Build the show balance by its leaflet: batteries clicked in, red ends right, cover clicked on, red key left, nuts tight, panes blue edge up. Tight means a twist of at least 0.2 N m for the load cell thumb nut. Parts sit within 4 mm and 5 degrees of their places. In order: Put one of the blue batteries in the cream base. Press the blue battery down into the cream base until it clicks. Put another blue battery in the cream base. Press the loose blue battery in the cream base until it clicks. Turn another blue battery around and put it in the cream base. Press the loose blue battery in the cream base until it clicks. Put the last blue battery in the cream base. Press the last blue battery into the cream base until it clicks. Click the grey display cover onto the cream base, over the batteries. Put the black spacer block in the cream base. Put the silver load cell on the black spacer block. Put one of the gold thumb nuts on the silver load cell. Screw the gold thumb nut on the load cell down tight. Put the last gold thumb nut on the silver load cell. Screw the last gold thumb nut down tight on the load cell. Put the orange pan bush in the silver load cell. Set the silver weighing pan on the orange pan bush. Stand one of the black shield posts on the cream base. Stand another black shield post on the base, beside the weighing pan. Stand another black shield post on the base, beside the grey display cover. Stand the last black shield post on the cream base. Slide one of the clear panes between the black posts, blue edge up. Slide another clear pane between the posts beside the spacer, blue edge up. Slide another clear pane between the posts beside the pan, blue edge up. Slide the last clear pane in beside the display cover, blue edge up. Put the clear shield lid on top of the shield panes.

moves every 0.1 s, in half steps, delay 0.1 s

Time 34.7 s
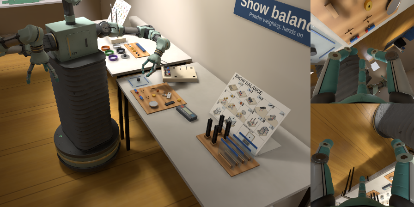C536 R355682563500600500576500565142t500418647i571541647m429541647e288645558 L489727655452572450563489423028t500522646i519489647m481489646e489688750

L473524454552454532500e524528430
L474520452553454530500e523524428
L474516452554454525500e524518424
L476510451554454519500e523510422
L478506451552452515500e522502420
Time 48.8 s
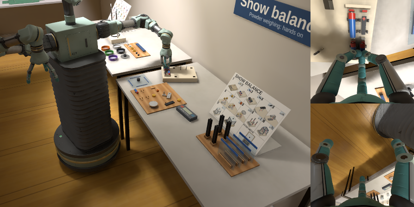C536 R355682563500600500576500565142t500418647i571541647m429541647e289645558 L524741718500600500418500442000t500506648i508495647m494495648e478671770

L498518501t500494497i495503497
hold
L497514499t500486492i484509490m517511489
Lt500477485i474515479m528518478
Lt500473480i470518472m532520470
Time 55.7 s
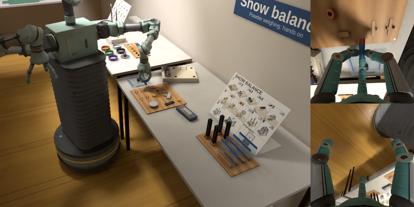C536 R355682563500600500576500565142t500418647i571541647m429541647e288645559 L489743671500600506433504426012t500514646i513492646m490494645e497665735

L604480612509522501500t500494497i493507496m504502498
L606478611510524503500i492508496m505503498
L606478611510524503500
L602478608510522503500t500493498m504502498
L589484594509520501500
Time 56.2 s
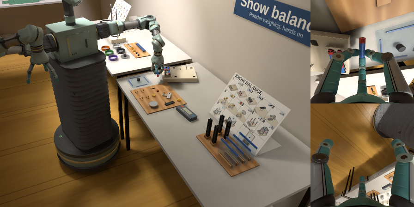C536 R355682563500600500576500565142t500418647i571541647m429541647e289645559 L512739695499599512422506438011t500514646i513492647m491495645e490667753

L573490578507516502500
L549502555506512500500
L532508535t500494497i493507496m503502499
L515510518502504499500t500495497i495506496m501501499
hold
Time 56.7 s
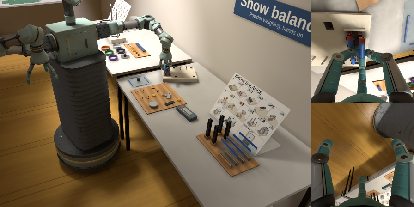C536 R355682563500600500576500565142t500418647i571541647m429541647e289645559 L523739707499599516417508445011t500514647i514492647m491494645e488668757

Li494506496
Lt500495498
hold
L498496501
hold
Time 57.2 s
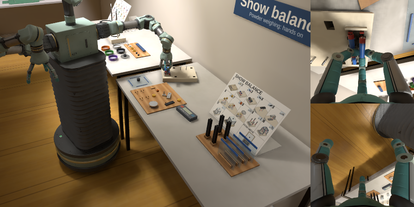C536 R355682563500600500576500565142t500418647i571541647m429541647e289645559 L523740707499599515417508445012t500514647i514492646m490494645e488668757

L500496500496498499500
L500498500495498498500
hold
L498502501497498499500
L497508499
L498514501
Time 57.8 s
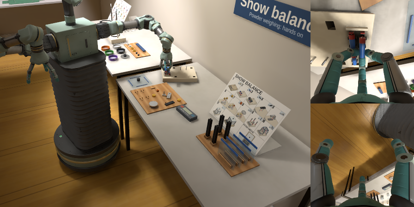C536 R355682563500600500576500565142t500418647i571541647m429541647e289645559 L524740707500599513418507444012t500514647i514492646m490494645e487668758

L498516501m501500500
L498512501
hold
hold
hold
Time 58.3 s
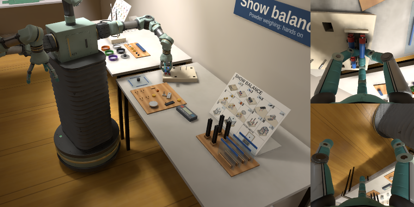C536 R355682563500600500576500565142t500418647i571541647m429541647e289645559 L524743707500599513418507443012t500514647i513492646m490494645e487669757

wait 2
Lt500497499i497503499
Lt500499500i499500500m500500501
Lt500502500i501499500m499499500
Lt500503500i503499500m497498500
Lt500504500i504498500m496498500
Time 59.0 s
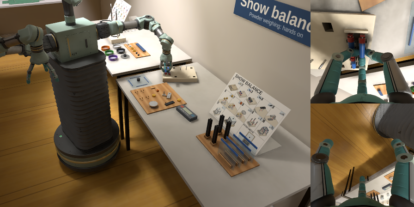C536 R355682563500600500576500565142t500418647i571541647m429541647e289645559 L524743707500599513418507443014t500516647i514491646m490494646e487669758

Lt500505499i505497500m494497500
Li506497501m493496501
Lt500502500i507497501m492496502
Li507497501m492496502
Li507497502m492496502
